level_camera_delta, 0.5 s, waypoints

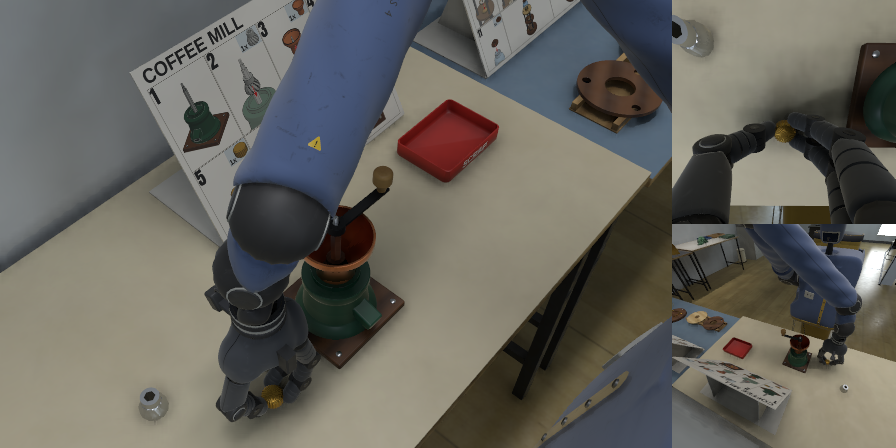R -82 843 424, 0 100 0, 71 0 71, 14, tips 0 -21 176, 15 14 177, -15 17 178. Camera 873, 0 77 64, 100 0 0

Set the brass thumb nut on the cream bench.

R500503500500499500486t500522490i500486494m500480492
